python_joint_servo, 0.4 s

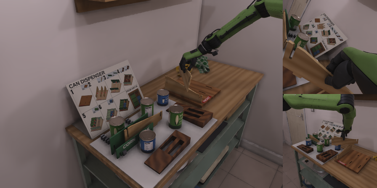R joints -42 90 88 4 82, 441 -531 1014, 20 -6 -98, 97 14 19, 1, tips 15 39 124, 24 54 125, 5 55 125, -10 35 63. Torso joints 851. Base. Camera 534 628 1541, 13 -85 -52, -99 -14 -2
arm.servo_j([-0.733, 1.575, 1.537, 0.071, 1.432])
arm.gripper.move(0.001)
arm.move_thumb(0.015, 0.039, 0.124)
arm.move_index(0.024, 0.054, 0.125)
arm.move_middle(0.005, 0.055, 0.125)
arm.move_ring(-0.010, 0.035, 0.063)
torso.move(0.851)
base.move(0.000, 0.000, 0.000)

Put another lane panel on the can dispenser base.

arm.servo_j([-0.573, 1.375, 1.562, -0.273, 1.495])
arm.gripper.move(0.000)
arm.move_thumb(0.017, 0.058, 0.117)
arm.move_index(0.022, 0.045, 0.122)
arm.move_middle(0.005, 0.046, 0.121)
